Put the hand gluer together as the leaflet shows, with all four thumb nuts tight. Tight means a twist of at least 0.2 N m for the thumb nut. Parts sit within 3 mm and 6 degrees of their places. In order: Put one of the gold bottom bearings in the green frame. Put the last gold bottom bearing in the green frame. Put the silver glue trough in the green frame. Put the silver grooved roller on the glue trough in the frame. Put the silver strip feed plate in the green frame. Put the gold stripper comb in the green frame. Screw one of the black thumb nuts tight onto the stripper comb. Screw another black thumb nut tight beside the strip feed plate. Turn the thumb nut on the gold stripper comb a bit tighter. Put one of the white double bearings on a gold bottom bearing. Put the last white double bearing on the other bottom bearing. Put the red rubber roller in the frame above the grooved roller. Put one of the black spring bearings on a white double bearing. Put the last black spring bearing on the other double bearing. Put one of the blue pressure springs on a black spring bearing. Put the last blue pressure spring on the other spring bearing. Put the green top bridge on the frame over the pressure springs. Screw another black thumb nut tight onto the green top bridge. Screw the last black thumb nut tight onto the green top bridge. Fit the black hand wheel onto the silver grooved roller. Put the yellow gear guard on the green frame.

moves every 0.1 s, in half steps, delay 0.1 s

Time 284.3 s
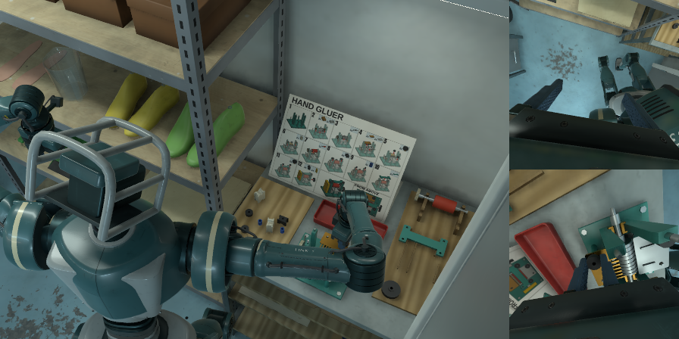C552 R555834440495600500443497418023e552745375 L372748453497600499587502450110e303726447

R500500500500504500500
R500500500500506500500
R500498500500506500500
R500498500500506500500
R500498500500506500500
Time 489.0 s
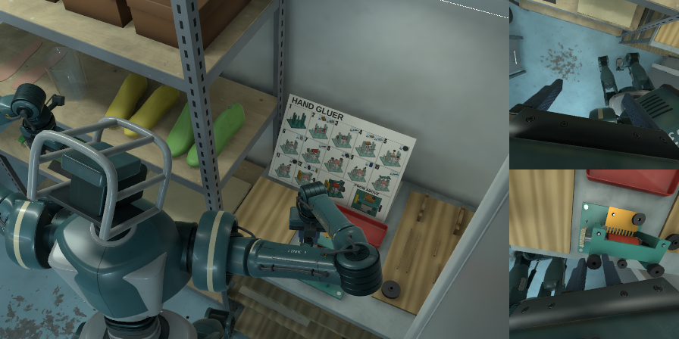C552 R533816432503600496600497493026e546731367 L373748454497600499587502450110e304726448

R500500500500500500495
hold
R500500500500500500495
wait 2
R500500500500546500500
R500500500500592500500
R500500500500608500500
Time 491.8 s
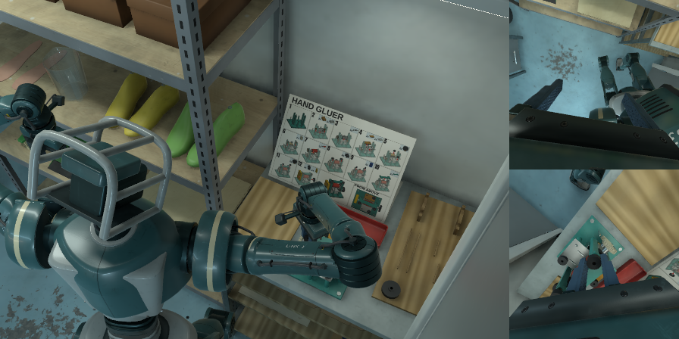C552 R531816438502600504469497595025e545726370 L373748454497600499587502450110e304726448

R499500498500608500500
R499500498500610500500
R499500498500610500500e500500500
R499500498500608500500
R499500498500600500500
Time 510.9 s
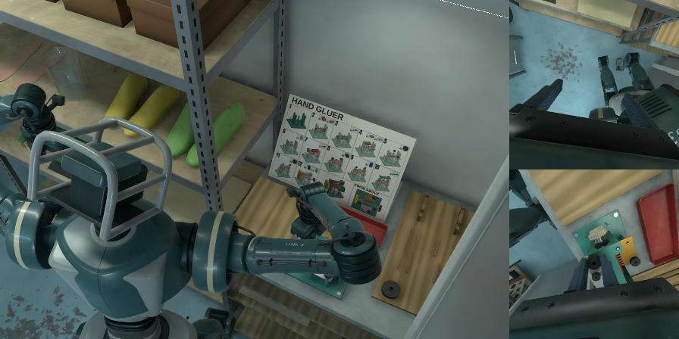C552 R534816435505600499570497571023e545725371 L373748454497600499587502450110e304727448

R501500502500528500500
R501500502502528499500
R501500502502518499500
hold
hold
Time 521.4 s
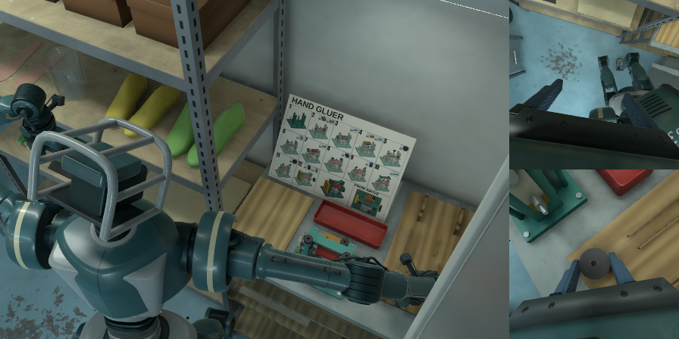C552 R594850413474588540578495562052e552754372 L373748454497600499587502450110e304727448

R500478500489502495500
R498478501484504492500
R500480500477504489500
R500482500473504487500
R500486500472506486500
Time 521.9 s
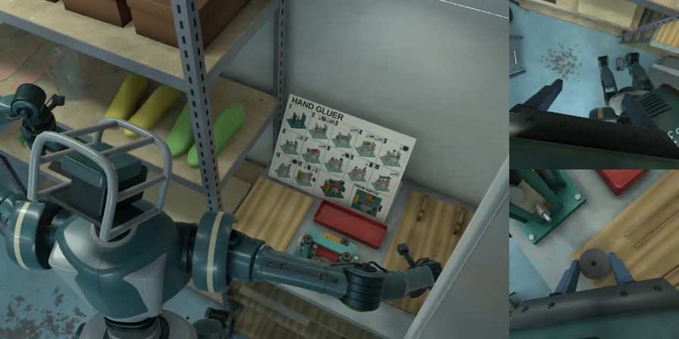C552 R594844413483595525580499560052e550749366 L373748454497600499587502450110e304727448

R502486499472506486500
R502490499472506486500
R502496499472506486500
R500496500472506486500
R500496500472506486500
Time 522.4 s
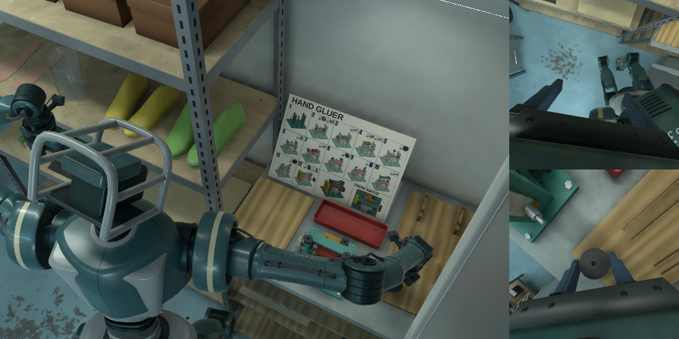C552 R594841413499600497584502554052e550744369 L373748454497600499587502450110e304727448

R502496499472506486500
R502496499472506486500
R502496499472506486500
R500498500472506486500
R500500500472506486500
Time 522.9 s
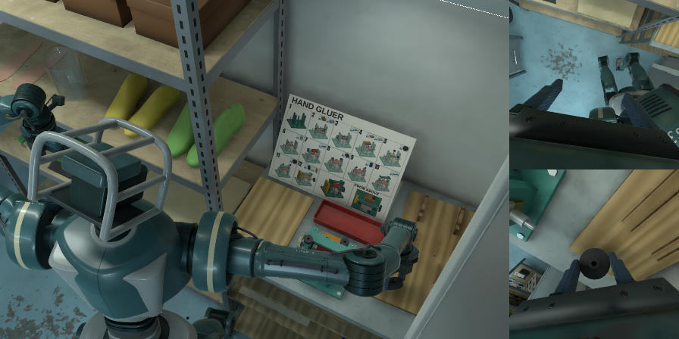C552 R594840413511596474587504549052e552746374 L373748454497600499587502450110e304727448

R502502499472506486500
R502500499472506486500
R500500500471506487500
R499502498471504487500
R500504497472504486500
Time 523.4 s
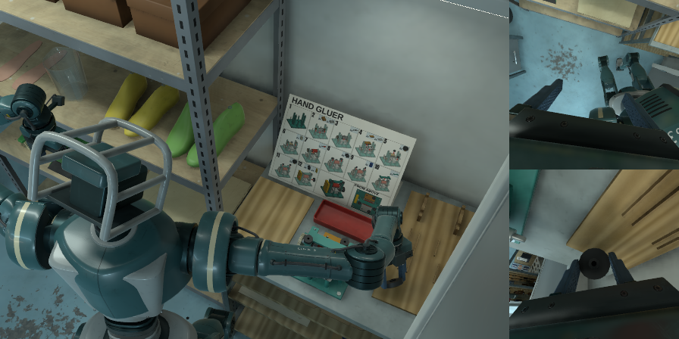C552 R594840412520583449590505544052e554755382 L373748454497600499587502450110e304727448

R502504499472506486500
R502506499472506486500
R502506499472506486500
R502506499472506486500
R500508500472504486500e494540546
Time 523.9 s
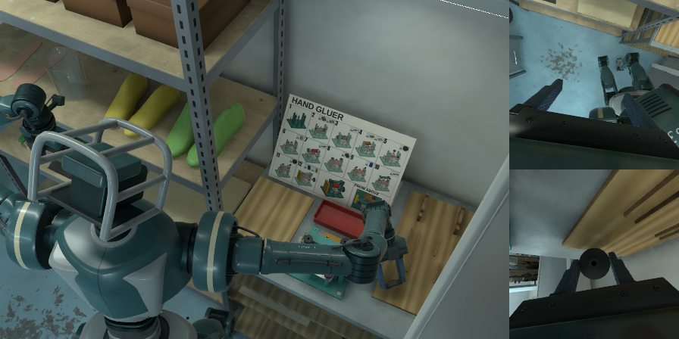C552 R594841412527562426593503536052e554767392 L373748454497600499587502450110e304727448

R500508500472504486500
R500506500477504489500
R500506500484504492500
R500504500
R500502500496500498500
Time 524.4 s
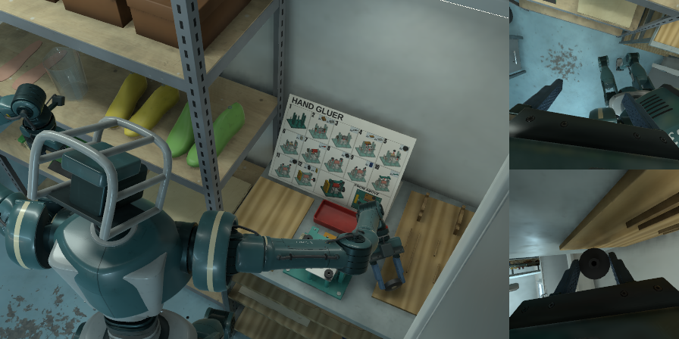C552 R594842412529548417594501534052e552774400 L373748454497600499587502450110e304727448

R500500500
hold
hold
R500502500
R500504500
R500504500
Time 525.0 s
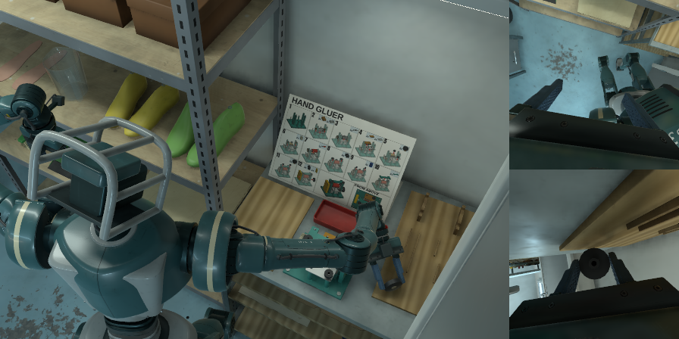C552 R594843412530547417594501534052e551775401 L373748454497600499587502450110e304727448

R500504500
R500506500
hold
R498504501
R498504501
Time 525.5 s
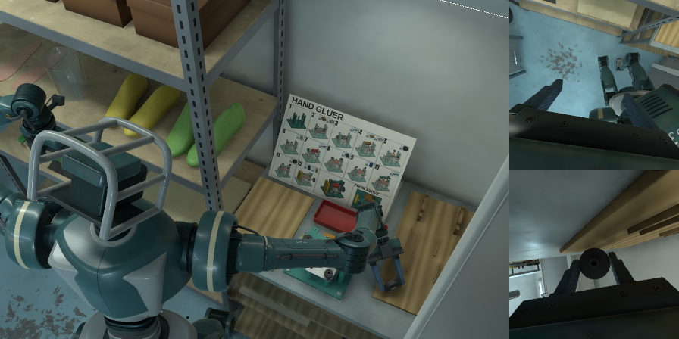C552 R594844412530547417594501534052e551776401 L373748454497600499587502450110e304727448

R500504500
R500504500
R499504498
R500500500
hold
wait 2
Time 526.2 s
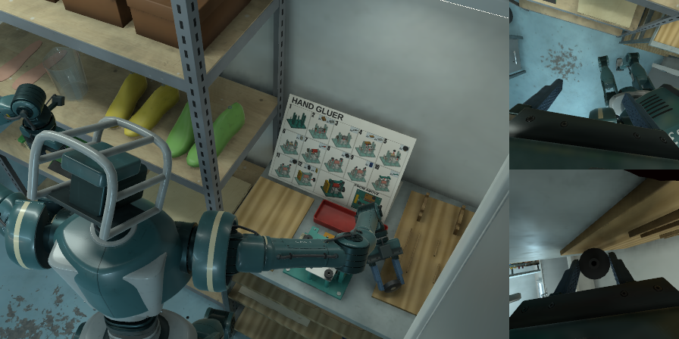C552 R594845413530547417594501534052e551776401 L373748454497600499587502450110e304727448

hold
hold
R500500500500500500514
R500500500500500500513
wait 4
R499500498508500501500
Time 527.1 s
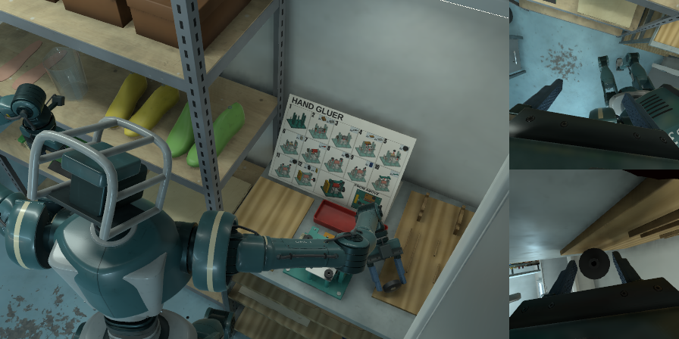C552 R594845413530547417594501534065e551776401 L373748454497600499587502450110e304727448

R500500497515500504500
R500500497523500508505
R500500500530500510503
R500498500533500511500
R500498500533500511500
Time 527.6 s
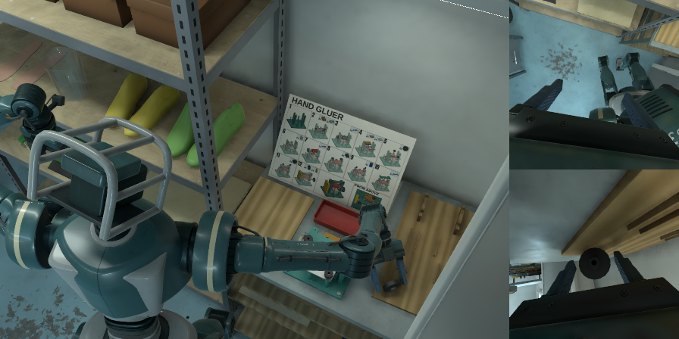C552 R594845412526564428594500534068e554767392 L373748454497600499587502450110e304727448

R500500500531500509500
R500500500531500509500
R500500500533500511500
R500502500533500511500
R500502500533500511500
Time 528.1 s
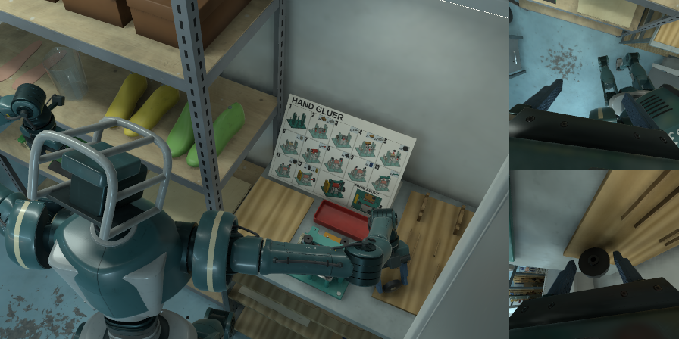C552 R595845411519585450594498534068e554755382 L373748454497600499587502450110e304727448

R501502502533500511500
R501500502533500511500
R498500501534500510500
R500502500531502509500
R500502500531500509500
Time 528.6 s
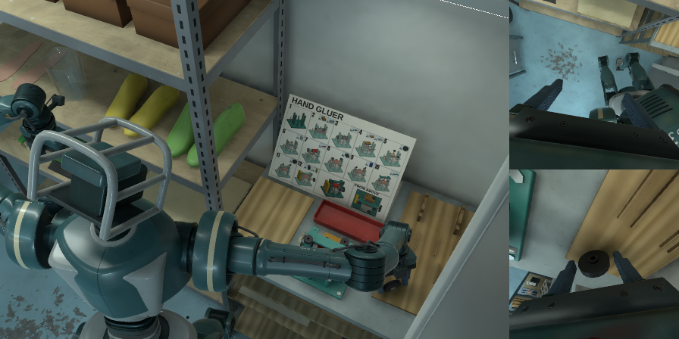C552 R595846411511597479594497533068e552746375 L373748454497600499587502450110e304727448

R500500503533500511500
R500500503533500511500
R500500503533500511500
R500502500531500509500
R498504501531500509500
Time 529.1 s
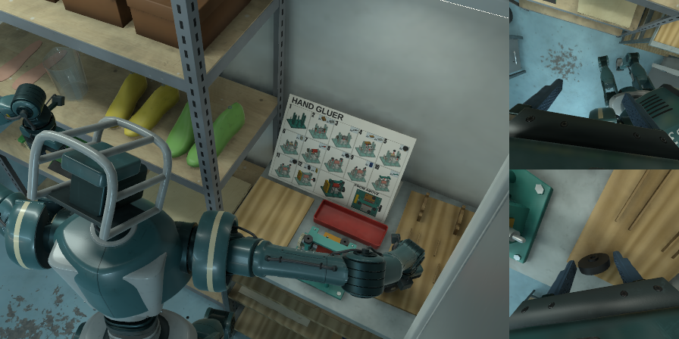C552 R595847412501600509595496532068e550743369 L373748454497600499587502450110e304727448

R500504503533500511500
R500502503533500511500
R500502503531500509500e494526475
R500502503528500507500
R498500504519500506500
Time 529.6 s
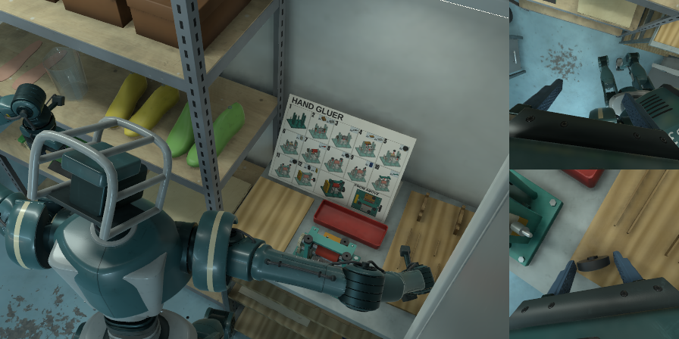C552 R595848412492592538595496530068e549748363 L373748454497600499587502450110e304727448

R498500501510500503500
hold
hold
hold
R500500500500500500460
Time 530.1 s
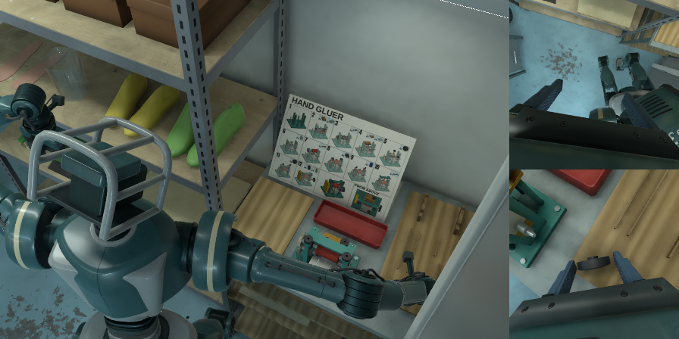C552 R594848412491590544595495530068e549749362 L373748454497600499587502450110e304727448

R500500500500500500460
R500500500500500500460
R501500502500500500460
R501500502500500500490
R500500500500500500490
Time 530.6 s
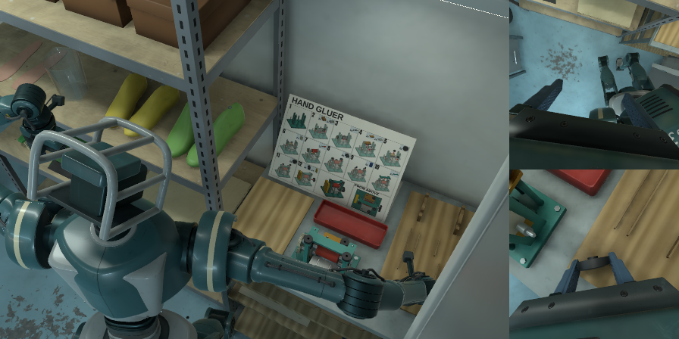C552 R595848412491590544595495530053e549749363 L373748454497600499587502450110e304726448

R500500500500500500490
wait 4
R500494500
R500486500
R497480500
R494474502500498500500
R494472505500496500500
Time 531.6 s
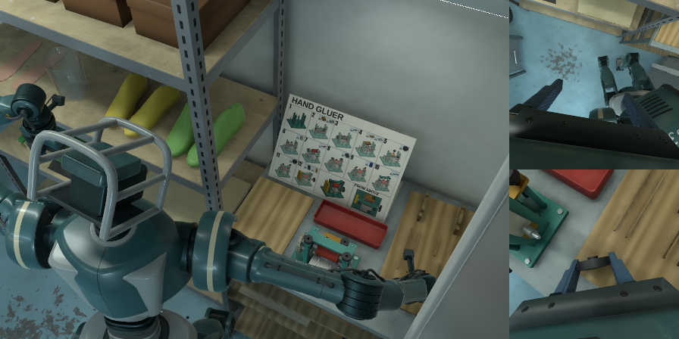C552 R594844413491590544595495530053e548747361 L373748454497600499587502450110e304726448

R492474506500496500500
R492480503500496500500
R493486500
R497492502
hold
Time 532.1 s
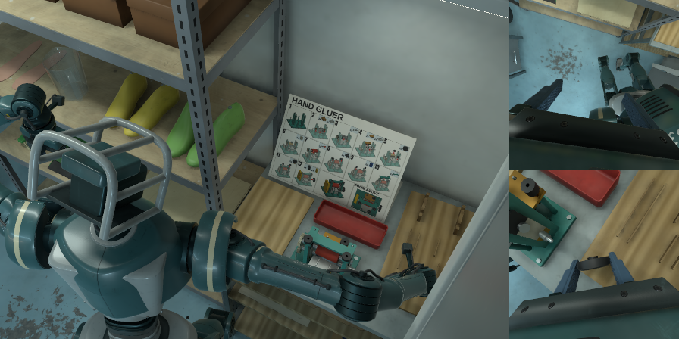C552 R592839414489590543594495533053e546744359 L373748454497600499587502450110e304726448

R500500500
hold
R500500500500498500500
R496500501500492500500
R490502503500486500500
R484502505500478500500
R479504505500472500500
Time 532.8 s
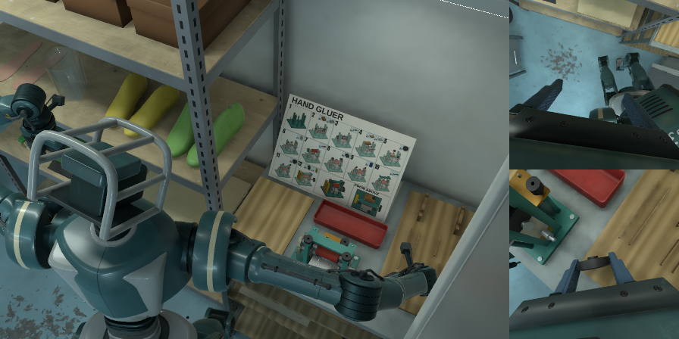C552 R591840414486590542591495540053e547745360 L373748454497600499587502450110e304726448

R478506507501470502500
R479506505501470502500
R479504505500470500500
R478504507500470500500
R476504505500470500500
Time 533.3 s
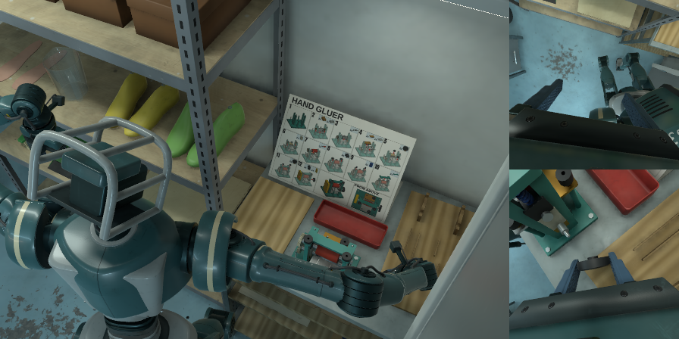C552 R585841417474589537576495564053e549747363 L373748454497600499587502450110e304726448

R478506504500470500500e505512506
R478506504500468500500
R476508505500468500500
R475510503500470500500
R475508506500474500500
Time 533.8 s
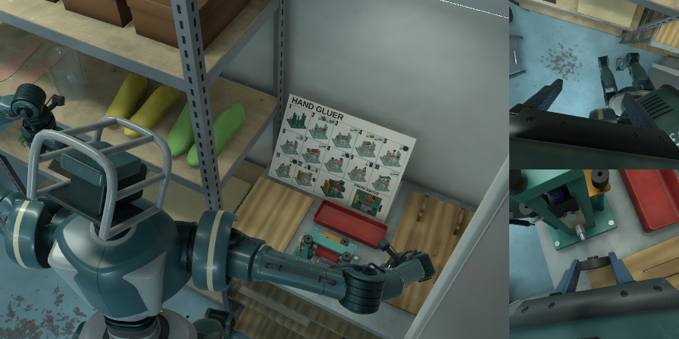C552 R578843419465589528554495584053e550749366 L373748454497600499587502450110e304726448

R476504508500484500500
R480500510
hold
hold
hold
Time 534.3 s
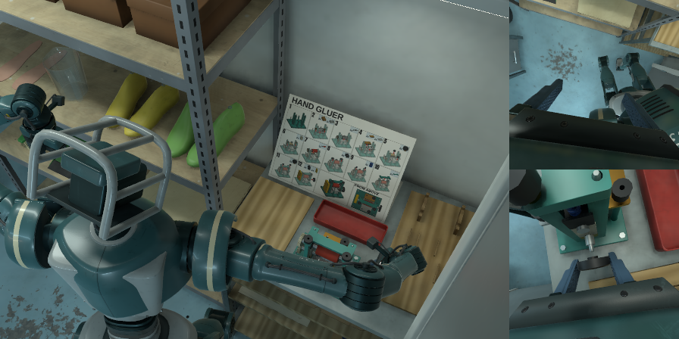C552 R573844421462589524546495589053e550749366 L373748454497600499587502450110e304726448

hold
R498500501
R497500502
R495500504
R495500504
R495500504
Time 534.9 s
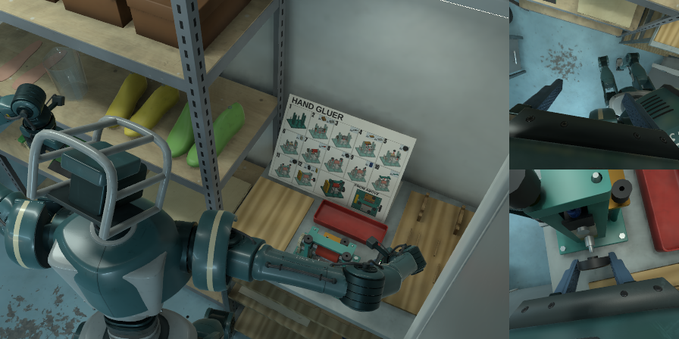C552 R573844421462589524546495589053e550748366 L373748454497600499587502450110e304726448

R497500502
R496500501
R496500501
R497498502
R497498502
